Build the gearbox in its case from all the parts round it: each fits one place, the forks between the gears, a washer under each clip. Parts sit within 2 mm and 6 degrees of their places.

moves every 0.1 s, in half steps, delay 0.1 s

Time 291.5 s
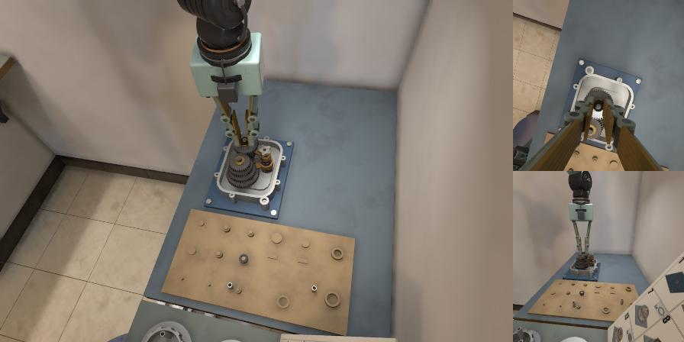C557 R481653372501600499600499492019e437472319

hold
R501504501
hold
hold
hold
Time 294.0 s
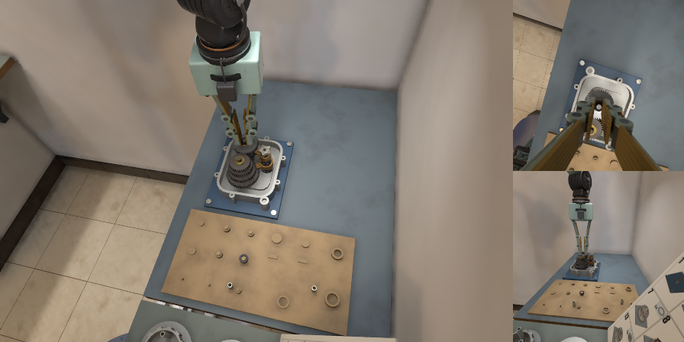C557 R481652372501600499600499492014e436471319

R500512497
R500514497
R500516500
R500518500
hold
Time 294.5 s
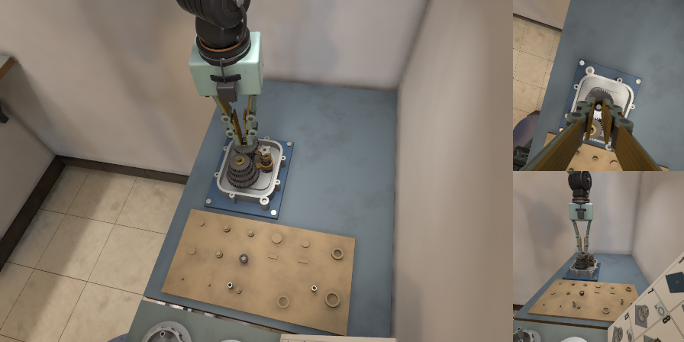C557 R481652372501600499600499492014e436471319

R500520500
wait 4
R501522499
R501524499
R501526499
R500528500
R500532500
R500534500
hold
hold
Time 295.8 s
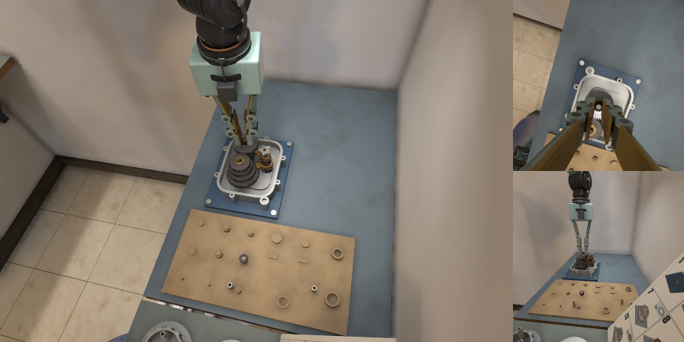C557 R481652372501600499600499492014e437472320

hold
R501526499
R501518499
R500512497
R500506497
R500504497
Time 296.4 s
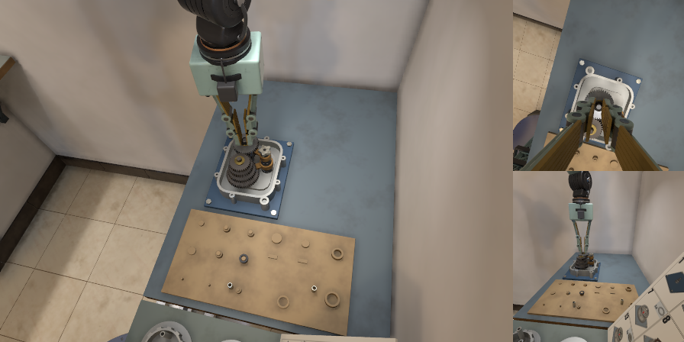C557 R481652372501600499600499492014e436472319

R500500500500500500511
R500500500
hold
hold
hold
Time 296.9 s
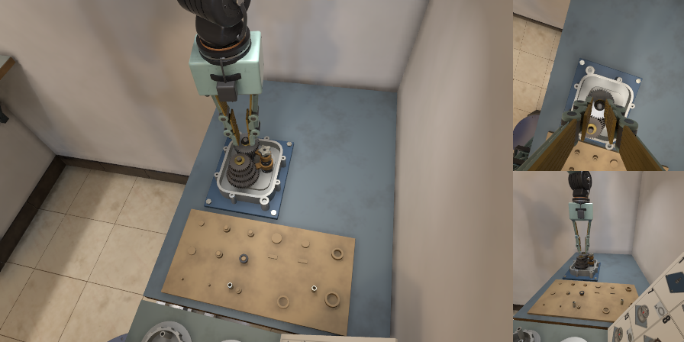C557 R481652372501600499600499492025e436471319

R500502500
R500502500
R500506500
R500506500
hold
